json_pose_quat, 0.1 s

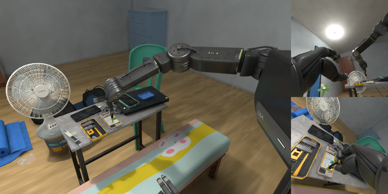R 675 -286 107, 0 -6 -100, 47 -88 5, 6, tips 13 30 104, 20 48 105, 5 49 105, -8 36 46, -19 35 42. L 399 82 110, 53 -82 -19, -42 -7 -90, 41, tips 12 -13 105, 20 -66 106, 5 -66 105, -8 -34 55, -18 -33 50. Camera 416 414 602, 11 -86 -50, -99 -12 0
{"right": {"position": [0.675, -0.286, 0.107], "rotation": [0.030, 0.970, 0.240, -0.008], "gripper": 0.006, "thumb": [0.013, 0.030, 0.104], "index": [0.020, 0.048, 0.105], "middle": [0.005, 0.049, 0.105], "ring": [-0.008, 0.036, 0.046], "little": [-0.019, 0.035, 0.042]}, "left": {"position": [0.399, 0.082, 0.110], "rotation": [0.055, -0.362, 0.680, -0.636], "gripper": 0.041, "thumb": [0.012, -0.013, 0.105], "index": [0.020, -0.066, 0.106], "middle": [0.005, -0.066, 0.105], "ring": [-0.008, -0.034, 0.055], "little": [-0.018, -0.033, 0.050]}}

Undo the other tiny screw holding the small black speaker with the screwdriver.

{"right": {"position": [0.680, -0.272, 0.105], "rotation": [0.029, 0.970, 0.240, -0.002], "gripper": 0.000, "thumb": [0.014, 0.042, 0.100], "index": [0.018, 0.042, 0.103], "middle": [0.005, 0.042, 0.102], "ring": [-0.008, 0.035, 0.047], "little": [-0.018, 0.035, 0.042]}, "left": {"position": [0.399, 0.083, 0.109], "little": [-0.018, -0.033, 0.049]}}
